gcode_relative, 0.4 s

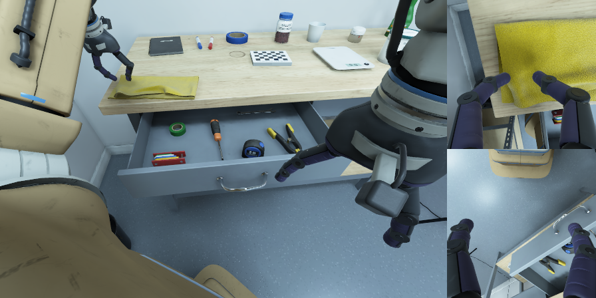R 284 12 258, 0 0 -100, 0 100 0, 126, tips 0 -74 146, 0 74 147. L 353 680 202, 22 17 -96, 62 -79 0, 30, tips 0 23 146, 0 -23 146. Camera 97 53 496, 53 42 -74, 62 -79 0

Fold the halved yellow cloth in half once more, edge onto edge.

T1 G91 G1 X0.2 Y-0.1 Z0.0
T2 G91 G1 X-0.8 Y3.4 Z-27.9 A-0.5 B0.4 C0.0 S30.3
